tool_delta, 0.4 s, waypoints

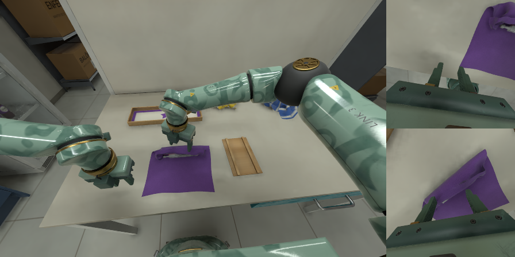R -51 442 299, 0 100 2, 92 1 -40, 71. L -223 426 147, 0 100 0, 99 0 10, 36. Base. Head -6 49. Camera 1310, 0 75 66, 100 0 0

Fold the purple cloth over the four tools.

R511493505500499468503 L500500500 B500500500
